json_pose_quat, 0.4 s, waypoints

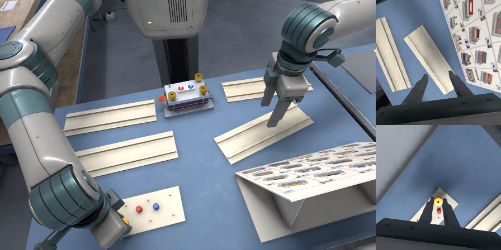R 784 -99 54, 0 -1 -100, -70 -72 0, 26. L 498 312 129, 0 0 -100, 100 2 0, 68. Base. Camera 861 98 603, -57 -4 -82, 0 100 -5
{"right": {"position": [0.784, -0.099, 0.054], "rotation": [0.002, 0.927, -0.376, 0.003], "gripper": 0.026}, "left": {"position": [0.498, 0.312, 0.129], "rotation": [0.001, -0.701, -0.713, 0.000], "gripper": 0.068}, "base": [0.000, 0.000, 0.000]}

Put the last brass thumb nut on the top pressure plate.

{"right": {"position": [0.702, -0.079, 0.089], "rotation": [0.000, 0.989, -0.148, 0.002], "gripper": 0.016}, "left": {"position": [0.498, 0.312, 0.130]}, "base": [-0.001, 0.000, 0.000]}
